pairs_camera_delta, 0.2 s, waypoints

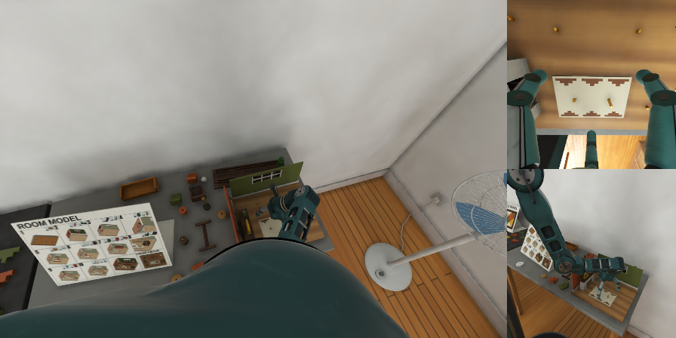R 100 204 892, 0 54 84, 98 19 -11, 147, tips 0 -82 153, 71 41 152, -71 41 152. Base. Camera 922, 0 -55 -83

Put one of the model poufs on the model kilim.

position x=+0 y=-17 z=-25 rotation rx=+5.8 ry=+2.1 rz=-0.8 grip=-17 thumb thumb_x=+0 thumb_y=+10 thumb_z=+0 index index_x=-9 index_y=-5 index_z=+0 middle middle_x=+10 middle_y=-5 middle_z=+0 | base forward=+0 left=+0 turn_left=+0.0
